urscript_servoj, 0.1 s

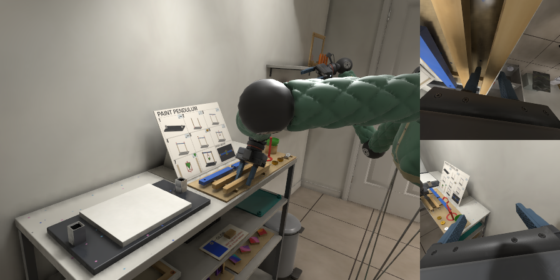R joints 9 41 41 133 -100 85 -30, 573 -517 408, 84 43 -34, 54 -76 36, 110. L joints 86 39 -109 116 -115 100 -22, 662 199 31, 11 49 -87, -98 21 0, 39. Torso joints 733. Base. Camera 379 1115 465, 41 -87 -28, -90 -44 6
servoj([0.1518, 0.7152, 0.7123, 2.3165, -1.7409, 1.4817, -0.5199]) # right
rq_move(0) # right
servoj([1.5005, 0.6824, -1.9088, 2.0215, -1.9994, 1.7379, -0.3814]) # left
rq_move(164) # left
set_torso([0.733])
set_base([0.000, 0.000, 0.0000])

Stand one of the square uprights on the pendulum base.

servoj([0.1522, 0.7156, 0.7115, 2.3165, -1.7413, 1.4815, -0.5195]) # right
servoj([1.5004, 0.6816, -1.9089, 2.0203, -1.9987, 1.7385, -0.3823]) # left
rq_move(234) # left
set_base([0.000, 0.000, -0.0004])
